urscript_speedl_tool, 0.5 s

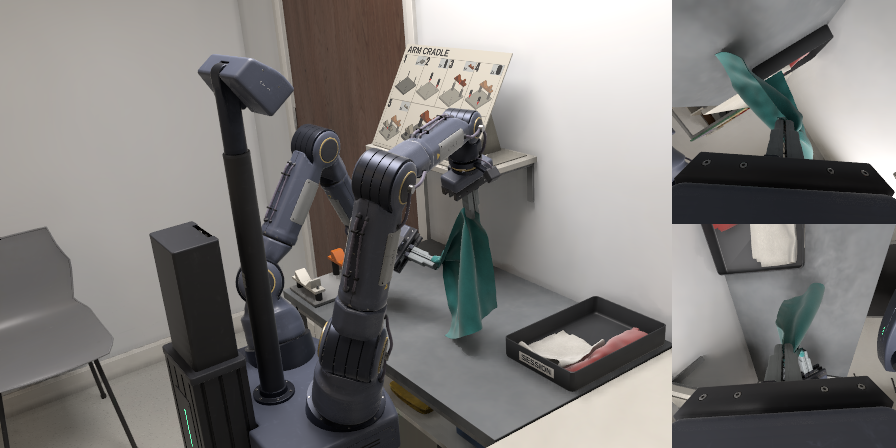R 239 584 1537, 11 95 30, -82 26 -51, 2. L 156 752 1659, 71 18 -68, 62 -60 50, 2. Base. Camera 913, -4 35 93, 99 11 0

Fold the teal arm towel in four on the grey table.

speedl(in_tool([-0.001, -0.003, -0.009, 0.00, -0.03, -0.01]), a=5) # right
rq_move(252) # right
speedl(in_tool([0.000, -0.022, 0.060, 0.03, -0.05, -0.66]), a=5) # left
rq_move(253) # left
set_base([0.000, 0.000, 0.000])
